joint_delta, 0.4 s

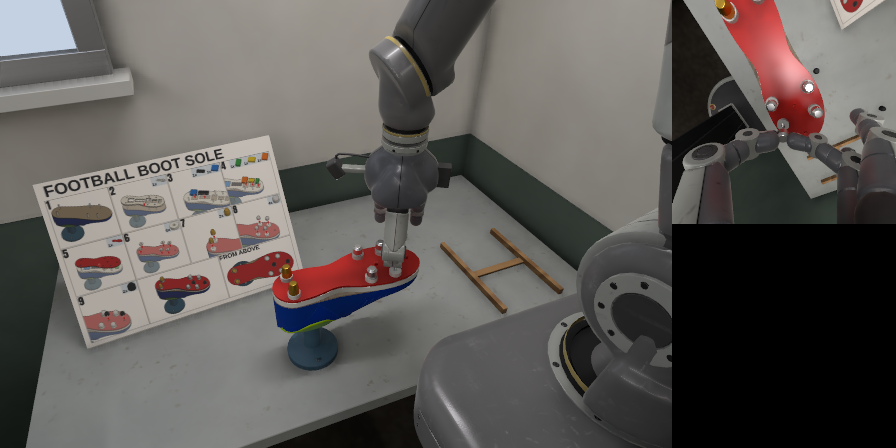R joints -11 7 -1 139 -9 39 30, 398 61 211, 1 1 -100, 86 -51 0, 8, tips 0 -18 158, 30 95 176, 0 13 160, -30 95 176. Torso joints 807. Base. Camera -78 331 656, 76 -28 -59, -36 -93 -2

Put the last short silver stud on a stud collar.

R510512493514505471494492t500505497i500501500m500493496r500500500 B500500500
